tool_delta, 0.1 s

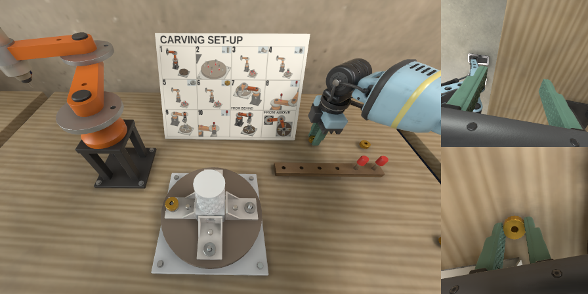R 297 448 414, 0 100 0, 0 0 -100, 25. L -480 261 51, -1 100 1, 2 -1 100, 68. Base. Head 0 50. Camera 468, 0 77 64, 100 0 0

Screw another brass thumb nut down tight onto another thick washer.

R498500497500500499475 B500500500 E501500
